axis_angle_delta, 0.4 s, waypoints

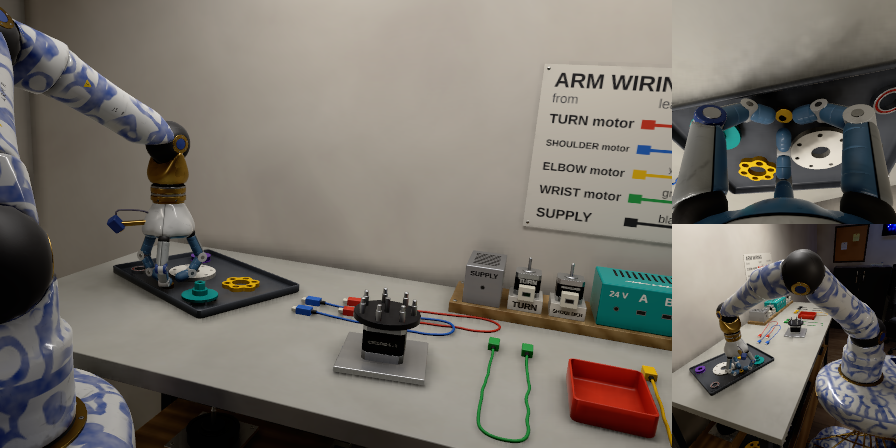R 528 -34 12, -2 -1 -100, 100 6 -2, 22, tips 0 -19 132, 17 9 131, -16 9 131. Base. Camera -427 -305 346, 98 -2 -21, -1 -100 6

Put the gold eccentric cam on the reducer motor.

position: 0.1 0.0 -0.7; rotation: 0.08 -0.18 -0.98 0.5; gripper: 2.4; thumb: 0.0 -0.1 0.1; index: 0.1 0.1 0.1; middle: -0.1 0.1 0.1
